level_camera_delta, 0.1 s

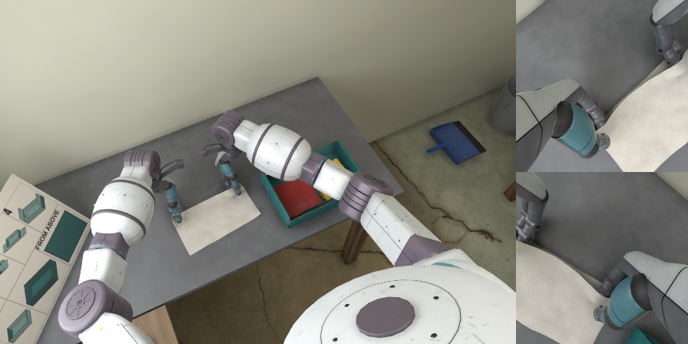R -119 1233 682, 31 73 -61, -41 68 61, 7, tips 22 45 153, 30 72 154, 6 72 154. L -305 1233 586, 29 73 -62, 22 -68 -70, 6, tips 21 -45 153, 29 -72 154, 6 -71 154. Base. Camera 2007, -3 85 52, 100 4 0

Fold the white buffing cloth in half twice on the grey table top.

R500500500500500500506t500497500i500503500m500503500 L500500500500500500506t500504500i500497500m500497500
